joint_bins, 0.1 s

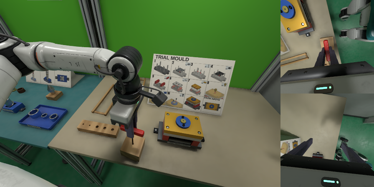R joints 112 56 -98 90 -78 101 -66, 481 -341 224, 0 0 -100, -99 -16 0, 128. L joints 99 43 -91 125 -81 91 -5, 348 145 144, 0 0 -100, -100 -4 0, 17. Torso joints 381. Base. Camera 149 32 510, 71 29 -64, 38 -93 0

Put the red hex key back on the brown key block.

128 128 128 128 128 128 128 255 127 128 127 128 127 127 128 0 128 128 128 128
